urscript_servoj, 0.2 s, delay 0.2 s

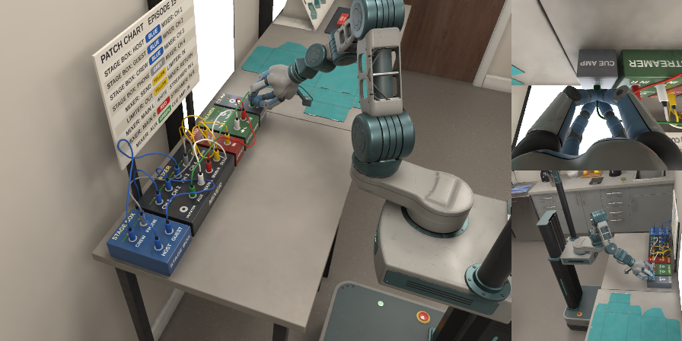R joints 10 49 27 119 -38 4 -90, 623 -290 937, 73 0 -69, 49 71 51, 6, tips 0 -9 157, 9 0 157, 0 16 157, -14 0 158. Torso joints 589. Base. Camera 215 845 1758, 24 -69 -68, -94 -35 2
servoj([0.1704, 0.8576, 0.4672, 2.0739, -0.6695, 0.0769, -1.5772])
rq_move(246)
set_thumb([0.000, -0.009, 0.157])
set_index([0.009, 0.000, 0.157])
set_middle([0.000, 0.016, 0.157])
set_ring([-0.014, 0.000, 0.158])
set_torso([0.589])
set_base([0.000, 0.000, 0.0000])

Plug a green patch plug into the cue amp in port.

servoj([0.1692, 0.8483, 0.4585, 2.0626, -0.6564, 0.1057, -1.5506])
rq_move(255)
set_thumb([0.000, -0.003, 0.155])
set_index([0.001, 0.000, 0.153])
set_middle([0.000, 0.008, 0.154])
set_ring([-0.004, 0.000, 0.153])
